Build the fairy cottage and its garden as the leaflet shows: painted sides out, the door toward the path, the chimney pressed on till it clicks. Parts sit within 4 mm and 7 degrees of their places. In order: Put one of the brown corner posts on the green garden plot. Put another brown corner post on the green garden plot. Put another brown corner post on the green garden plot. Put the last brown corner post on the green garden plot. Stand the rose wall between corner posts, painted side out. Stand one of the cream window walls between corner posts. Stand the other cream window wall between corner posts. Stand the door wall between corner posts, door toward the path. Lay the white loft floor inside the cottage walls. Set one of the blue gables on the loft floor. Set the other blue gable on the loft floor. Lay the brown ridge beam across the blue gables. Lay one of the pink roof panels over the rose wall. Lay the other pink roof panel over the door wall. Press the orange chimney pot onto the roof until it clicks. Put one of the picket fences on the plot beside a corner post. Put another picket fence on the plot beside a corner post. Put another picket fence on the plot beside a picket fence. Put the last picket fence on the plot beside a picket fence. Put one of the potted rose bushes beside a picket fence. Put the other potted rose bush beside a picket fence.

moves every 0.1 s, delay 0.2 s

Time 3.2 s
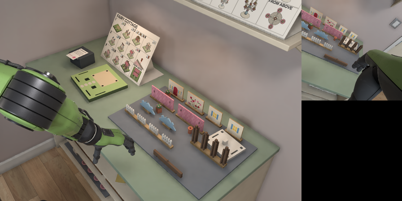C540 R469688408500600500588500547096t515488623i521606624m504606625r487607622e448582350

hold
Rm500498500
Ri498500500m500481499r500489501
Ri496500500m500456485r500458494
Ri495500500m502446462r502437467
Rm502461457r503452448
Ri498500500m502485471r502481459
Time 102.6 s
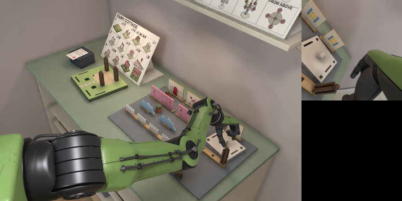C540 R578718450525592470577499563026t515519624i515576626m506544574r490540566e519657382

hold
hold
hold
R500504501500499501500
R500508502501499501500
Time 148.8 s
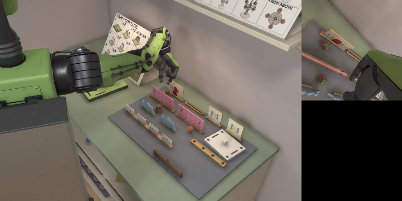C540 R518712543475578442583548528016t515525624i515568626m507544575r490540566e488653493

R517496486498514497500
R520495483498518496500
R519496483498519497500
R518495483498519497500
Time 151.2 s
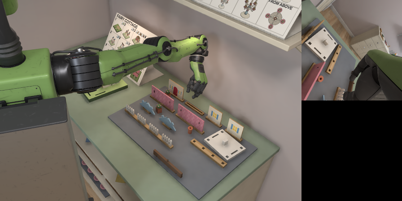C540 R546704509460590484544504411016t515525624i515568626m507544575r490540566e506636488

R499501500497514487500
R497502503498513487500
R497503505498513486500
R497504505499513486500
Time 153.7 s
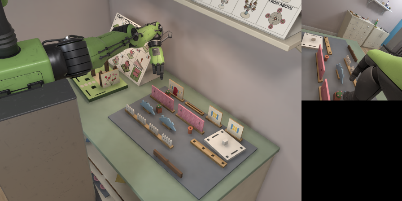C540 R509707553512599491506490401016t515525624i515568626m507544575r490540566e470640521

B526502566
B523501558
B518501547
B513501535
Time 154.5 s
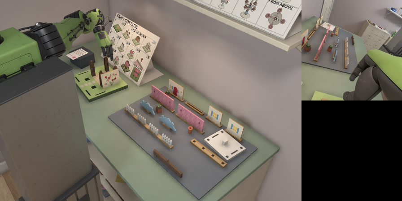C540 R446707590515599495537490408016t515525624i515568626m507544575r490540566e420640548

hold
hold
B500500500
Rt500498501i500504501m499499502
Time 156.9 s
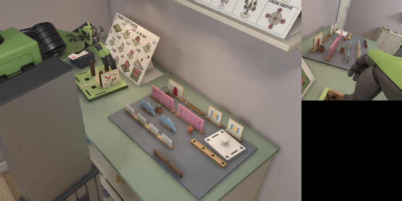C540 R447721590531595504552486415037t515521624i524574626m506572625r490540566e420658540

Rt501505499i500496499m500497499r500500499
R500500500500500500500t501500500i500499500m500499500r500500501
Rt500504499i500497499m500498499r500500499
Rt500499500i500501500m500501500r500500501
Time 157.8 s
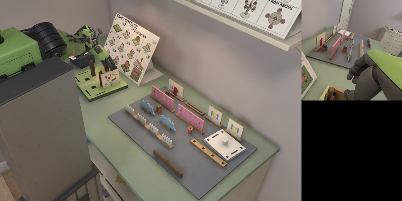C540 R446724590533594506554487417019t515531623i523565624m506565624r490540564e421661539

R500514500502499501500t500498500
R500512500502499501500
R500510500
R500506500501500501500
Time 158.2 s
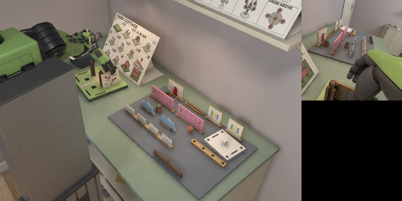C540 R446729590531595510555490417028t515526625i524568625m506568625r490540566e419661539

hold
hold
Rt500502500i500499500m500498500
Rt500505500i500496500m500495500
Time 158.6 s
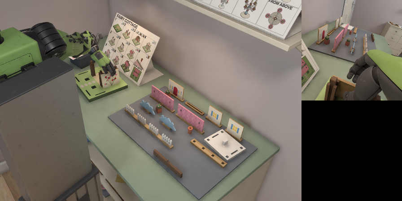C540 R446732590530595511556492417028t515525624i524568625m506568625r490540566e418661539

Rt500505500m500495500
Rt500505500i500496500m500495500
Rt500504500i500496500m500495500
Rt500504500i500496500m500494500
Rt500504500i500496500m500494500
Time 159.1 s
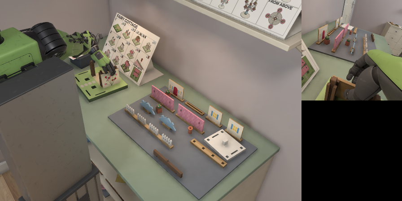C540 R446731590530595511556492417018t515531624i524564625m506563626r490540566e418661539

Rt500504500i500496500m500494500
Rt500505500i500496500m500494500
Rt500505500i500496500m500497499
Rt499500500i500495500m500500499
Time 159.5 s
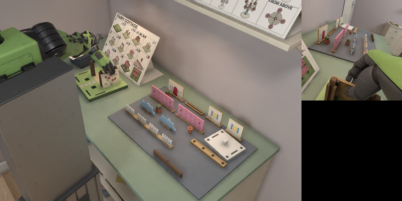C540 R446731590530595511556492417007t515536625i524559625m506556626r490540566e418661539

Ri500495500
Rt500502499i500498500m500498499
Rt501512497i499498499m499495498r500500499
Rt502519494i499496498m499493497r500500497
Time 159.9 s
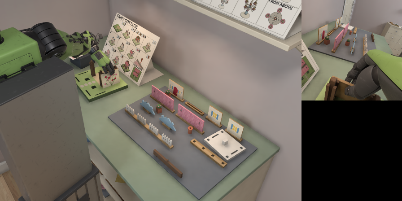C540 R446731590530595511556492417005t515535625i524554626m507555626r490540566e418661539

Rt502521493i498493497m499491496
R499498500t502519493i498492496r500500497
R499495500499500500500i498491496r500500497
R500492500499500499500m500490495
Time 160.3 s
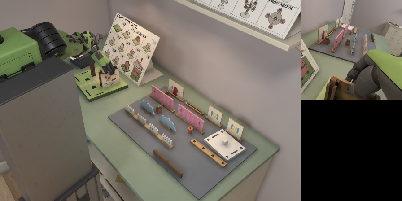C540 R446731590530595511556492417001t515539625i524555626m506555626r490540563e418661539

R500490501499500499500r500500497
R500487501499500499500
R499482501498501499500r500501497
R499481501
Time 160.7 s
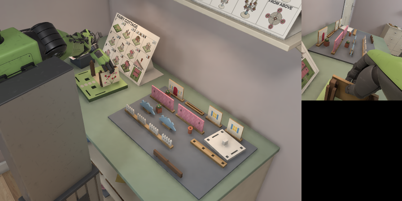C540 R446729590531595510556490417001t516539625i524555625m507554626r490540560e419661539

R500484502498501501500
R501489501498501502500t501518493m498490495r500501499
hold
hold
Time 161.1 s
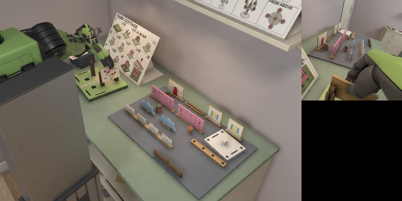C540 R446722591531595507555488417001t516539625i524555625m507554626r490541557e421660539

R500500500500500500500r500501499
hold
R501500499499500500500
R501501496497500501500
R501502492493500503500
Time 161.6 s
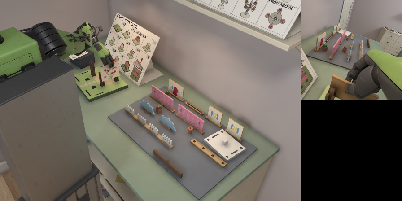C540 R446720591530595505554487417001t515539625i524555625m506554626r490543556e421659540

R501504488490499505500
R502505484487498507500
R502504481485498509500
R506502485486495509500
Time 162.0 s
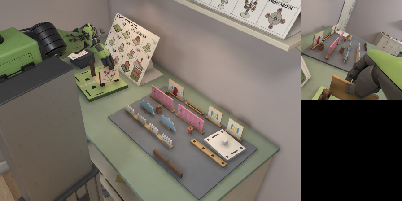C540 R446722587525597495556481419001t515539625i524555625m506554626r490543556e420657541

R513498497491490507500
R519494509496485505500
R520490518501483502500
R518487522505482499500
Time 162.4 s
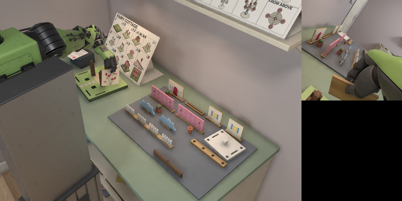C540 R450722583515597480567475430001t515539625i524555625m506554626r490543556e421655542

R513485523506482498500
R509484521506482497500
R505483518506482496500
R502483515505482496500
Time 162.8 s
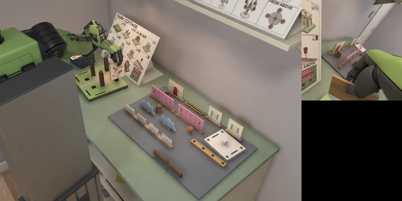C540 R457717592520598491583478448001t515539625i524555625m506554626r490543556e430660538

R498482513504482496500
R494483510504482496500
R491483507503482496500
R488484504503482496500
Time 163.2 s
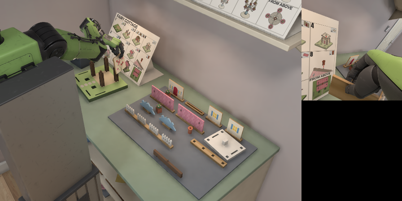C540 R457709599526596504592476470001t515539625i524555625m506554626r490543556e439663534

R486485502502482496500
R484486499502481496500
R482487496501481496500
R480488494500482496500
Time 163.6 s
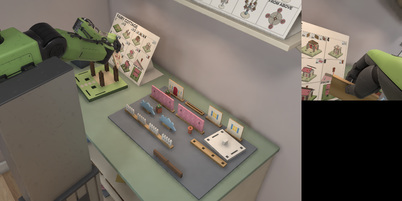C540 R452702601530594515595470495001t515539625i524555625m506554626r490543556e447664530

R479490491500482496500t502517494m499489494
R478491488500481496500
R477492485499481496500
R475493483498482497500
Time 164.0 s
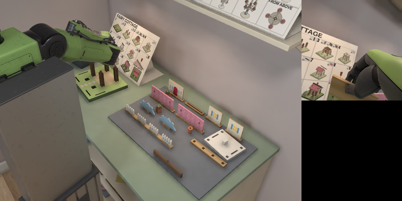C540 R444698598530592524591465521001t516539625i524555625m506554625r490543556e454663526

R475494480498482497500
R475494478498482497500
R475495475497481497500
R475496471497481498500
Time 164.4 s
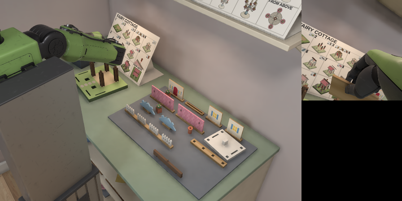C540 R434695591527591531580461545001t516539625i524555625m506554625r490543556e461662523

R474496468497481499500
R475497470498484501500
R477498475499490505500
R482500488501498508500
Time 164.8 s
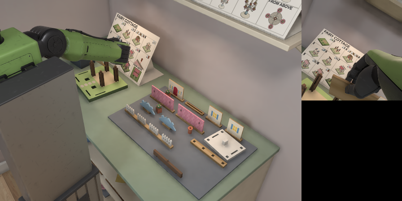C540 R423693579521592534563461567001t516539625i524555625m506554625r490543556e466659520

R492503507502507510500
R501505520503514509500
R505506524503516509500
R505505521503515508500
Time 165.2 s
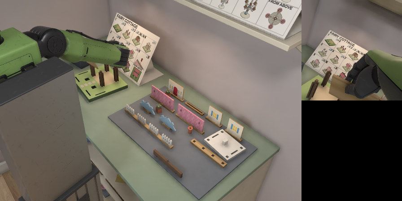C540 R417693577511593536568467565001t516539625i524555625m506554625r490543556e466662518

R504504517503513507500
R503503512503510506500
R502503509502507504500
R502501506501505502500
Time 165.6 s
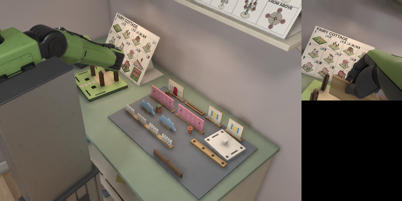C540 R419695585508592538583473548001t516539625i524555625m506554625r490543556e459667520

hold
R500500500
hold
hold
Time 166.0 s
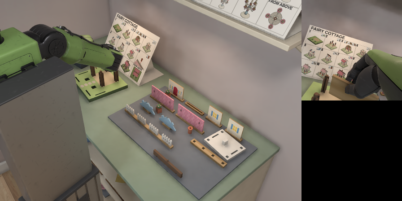C540 R419696587507592538587475543001t516538625i524555625m506554625r490543556e457668520

B498500496
B493500483
B487500464
R503499498 B481501449
B479501443
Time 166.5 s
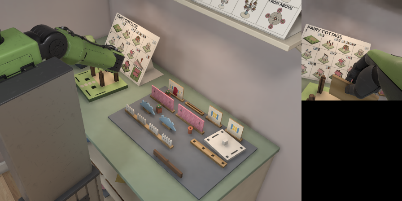C540 R425696586509592538588475540001t516538625i524555625m506554625r490543556e460668519

R502499498 B480501448
B485501461
Rt500517494 B492500480
R496500502500500500500
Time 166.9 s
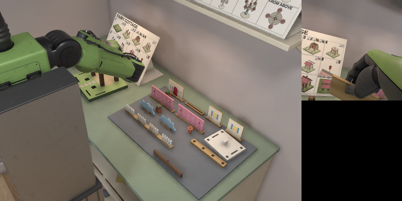C540 R458696573514592536593475526001t516538625i524555625m506554625r490543556e480668502

hold
hold
hold
hold
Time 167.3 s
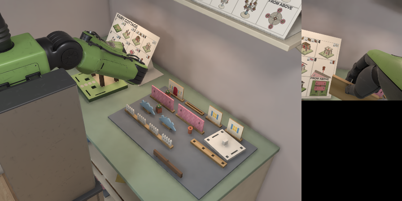C540 R460696572515592536594475524001t515538625i524555625m506554625r490543556e484668498

R500498499
R499493500e500493500
R499485501e500485500
R500480500e500480500
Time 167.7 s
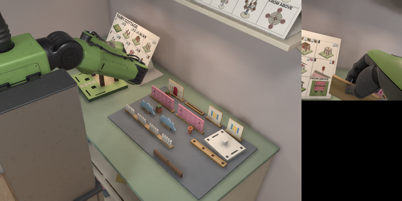C540 R460695571515592536594475524001t515538625i524555625m506554625r490543556e484668498

R500482499e500482499
R500489499e500489499
hold
hold
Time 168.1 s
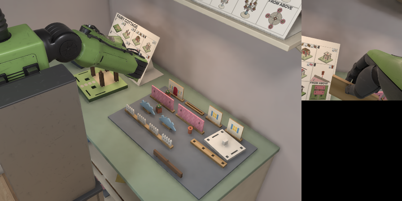C540 R460688571515592536594475524001t515538625i524555625m506554625r490543556e484661498

R500500500
hold
hold
R499501504500499501500
R498503511499498501500
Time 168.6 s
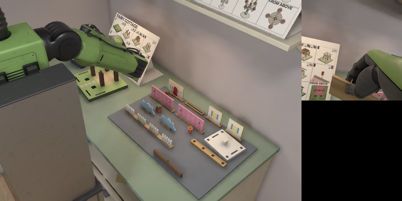C540 R460688571515592536594475524001t515538625i524555625m506554625r490543556e484660498

R496504517498498502500
R495504520498497502500
R495504521498496503500
R495505520498496503500
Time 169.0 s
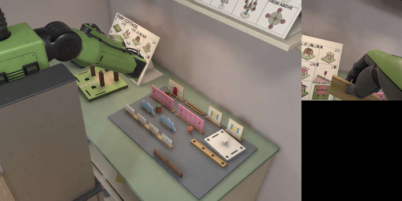C540 R460689575513593535594477526001t515538625i524555625m506554625r490543556e481661499

R494505520498496503500
R494504520498496503500
R494504520498496502500
R494504520498495502500
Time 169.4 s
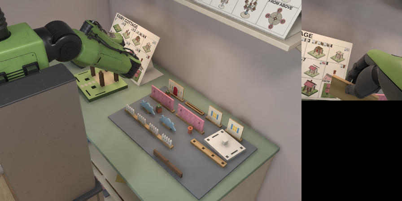C540 R457691584507594532593482532001t515538625i524555625m506554625r490543556e476663503

R492504519499495503500
R492503519499495503500
R492502519499495502500
R491503519499495502500
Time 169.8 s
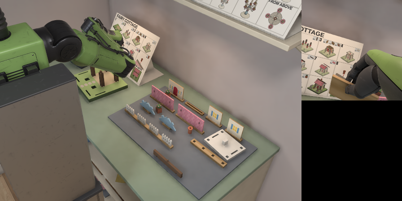C540 R454693592502595530591486539001t515538625i524555625m506554625r490543556e470664506

R490503518499495502500
R490503518499495502500
R489502517499494502500
R488502517499494502500
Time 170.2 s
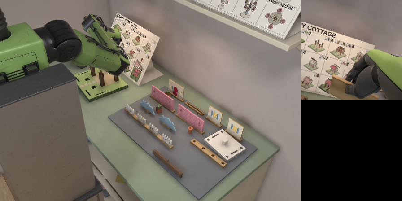C540 R450695601496596527588491546001t515538625i524555625m506554625r490543556e464664510

R488503516500494502500
R488503516500494502500
R491507512500495502500
R494513507500497502500
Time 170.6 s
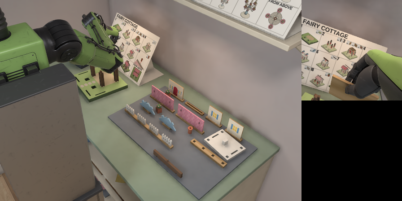C540 R445696608491596525584494553001t515538625i524555625m506554625r490543556e457664514

R498516503
R500515501500499501500
R501511499
hold
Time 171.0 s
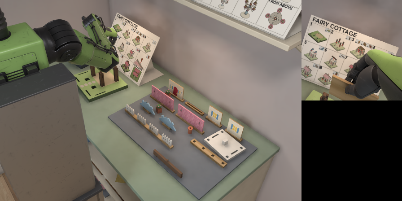C540 R442701612487596524582497558001t515538625i524555625m506554625r490543556e453664515

hold
Rt502517494i498492497m499489494
hold
hold
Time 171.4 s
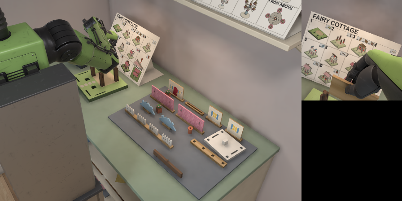C540 R443704611486596524581497558001t515538625i524555625m506554625r490543556e453665514

R498500503500500501500
R497500505
R497500503500500501500
R499499501
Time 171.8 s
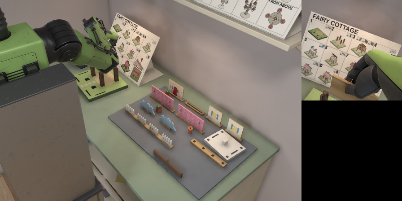C540 R443704612486596524581497558001t516538625i524555625m507553625r490543556e453665515

hold
hold
hold
hold
